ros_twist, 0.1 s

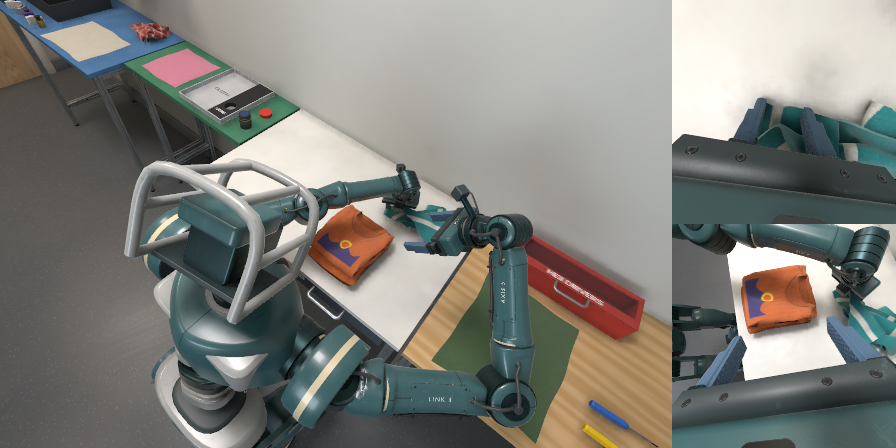R 425 -181 1071, 9 67 -74, 100 -4 9, 100. L 664 -17 818, 34 16 -93, 47 -88 2, 44. Base. Camera -98 -273 1690, 51 33 -80, 64 -77 9

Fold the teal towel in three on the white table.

right_twist: {linear: {x: 0.000, y: 0.000, z: 0.000}, angular: {x: 0.00, y: 0.00, z: 0.00}}
right_gripper: {position: 0.100}
left_twist: {linear: {x: 0.000, y: 0.005, z: -0.001}, angular: {x: 0.00, y: 0.00, z: 0.00}}
left_gripper: {position: 0.041}
cmd_vel: {linear: {x: 0.000, y: 0.000}, angular: {z: 0.00}}
